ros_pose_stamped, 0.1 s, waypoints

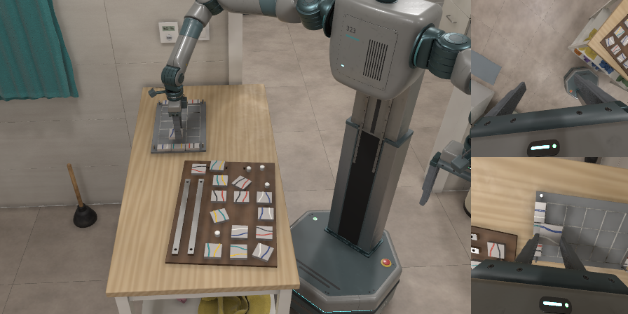R 417 -604 74, 0 1 -100, -71 -70 -1, 54. L 539 487 477, 0 0 -100, 0 -100 0, 128. Base. Camera 1397 626 1262, -56 -52 -65, -68 73 0
right_pose: {position: {x: 0.4170, y: -0.6041, z: 0.0736}, orientation: {x: -0.922, y: 0.387, z: 0.003, w: 0.005}}
right_gripper: {position: 0.0543}
left_pose: {position: {x: 0.5388, y: 0.4870, z: 0.4769}, orientation: {x: 1.000, y: 0.000, z: -0.001, w: 0.001}}
left_gripper: {position: 0.1280}
base: {forward: 0.0000, left: 0.0000, turn_left: 0.000}

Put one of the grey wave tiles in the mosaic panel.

right_pose: {position: {x: 0.4028, y: -0.6843, z: 0.0599}, orientation: {x: -0.924, y: 0.383, z: 0.000, w: 0.002}}
right_gripper: {position: 0.0458}
left_pose: {position: {x: 0.5387, y: 0.4876, z: 0.4767}, orientation: {x: 1.000, y: 0.000, z: -0.001, w: 0.000}}
base: {forward: -0.0001, left: -0.0002, turn_left: 0.000}
